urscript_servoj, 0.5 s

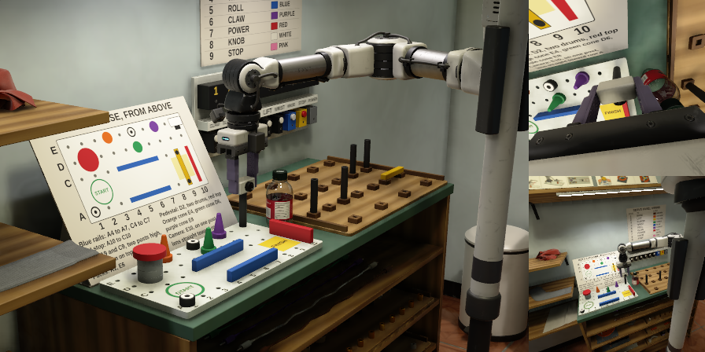R joints 2 90 -93 100 -91 87 72, 587 385 106, 0 0 -100, 43 -90 0, 51. Torso joints 649. Base. Camera -830 1109 568, 85 -46 -27, -48 -88 1
servoj([0.0326, 1.5639, -1.6154, 1.7376, -1.5844, 1.5255, 1.2581])
rq_move(137)
set_torso([0.649])
set_base([0.000, 0.000, 0.0000])

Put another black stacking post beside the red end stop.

servoj([0.0338, 1.5815, -1.5970, 1.7404, -1.5648, 1.5412, 1.2591])
rq_move(105)
